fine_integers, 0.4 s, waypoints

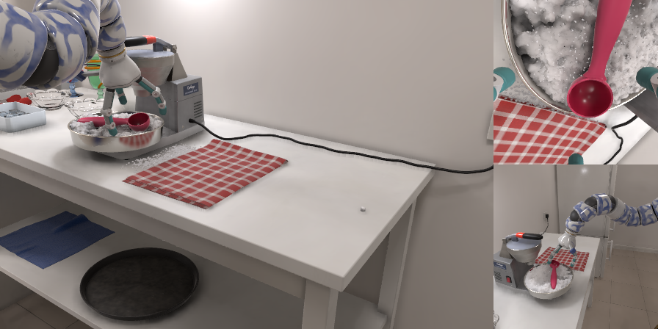R 598 -86 117, 37 8 -93, 93 5 38, 125, tips 0 -71 146, 61 35 146, -61 35 146. Camera -137 -893 406, 78 51 -36, 56 -83 3
59800,-8592,11736,19671,21069,4667,12505,0,-7055,14634,6120,3507,14626,-6099,3535,14648

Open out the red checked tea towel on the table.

62726,-22591,9977,25101,16776,2190,12563,0,-7125,14688,6145,3533,14619,-6129,3560,14640
